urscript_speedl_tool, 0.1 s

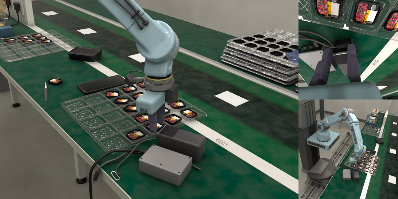R 35 421 694, 5 100 -3, 46 0 89, 29. Camera 484, 1 47 88, 100 -2 0

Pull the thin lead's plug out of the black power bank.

speedl(in_tool([-0.002, -0.002, 0.043, 0.00, 0.00, 0.00]), a=5)
rq_move(159)
